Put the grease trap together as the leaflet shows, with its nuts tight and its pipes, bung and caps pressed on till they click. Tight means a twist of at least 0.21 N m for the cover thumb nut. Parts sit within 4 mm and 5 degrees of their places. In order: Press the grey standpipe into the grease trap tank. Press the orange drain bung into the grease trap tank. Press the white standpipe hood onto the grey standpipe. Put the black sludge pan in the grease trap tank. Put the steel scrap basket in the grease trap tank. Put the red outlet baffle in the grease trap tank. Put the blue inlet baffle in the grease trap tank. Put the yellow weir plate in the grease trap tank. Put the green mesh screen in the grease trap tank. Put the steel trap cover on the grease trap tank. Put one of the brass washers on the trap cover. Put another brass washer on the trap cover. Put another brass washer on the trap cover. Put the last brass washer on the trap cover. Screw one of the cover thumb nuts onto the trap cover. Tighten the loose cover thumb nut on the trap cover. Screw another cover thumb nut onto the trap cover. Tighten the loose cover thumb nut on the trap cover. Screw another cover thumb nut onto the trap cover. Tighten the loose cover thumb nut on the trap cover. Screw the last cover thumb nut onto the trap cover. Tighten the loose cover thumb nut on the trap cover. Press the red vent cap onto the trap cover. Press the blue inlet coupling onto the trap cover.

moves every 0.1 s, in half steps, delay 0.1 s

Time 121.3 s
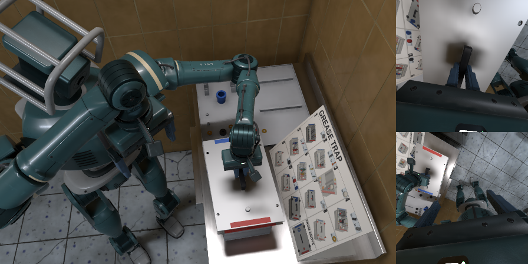C556 R467649337500600501428501431110e407628307 L519737368501600500401501488016e526696442

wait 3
L498496501501498502500
L497498504
L497500504
L498500501
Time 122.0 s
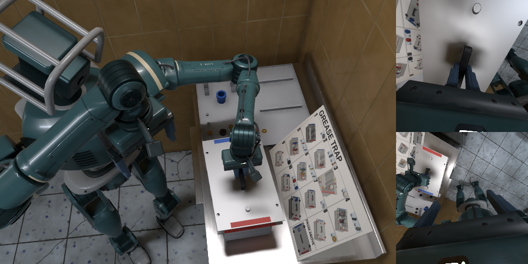C556 R467649337500600501428501431110e407628307 L519738368500600500401500487016e526696442

L498502501
L497504499
L500506500
L500506500
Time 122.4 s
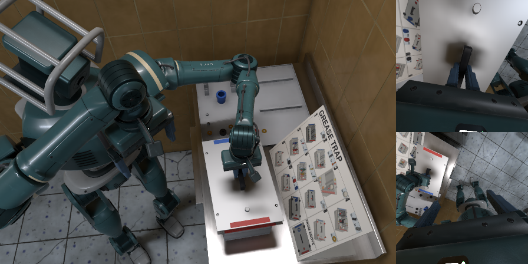C556 R467649337500600501428501431110e407628307 L519739368500600500401500487016e526696443

L500506500
L498506501
L498506501
L500506500
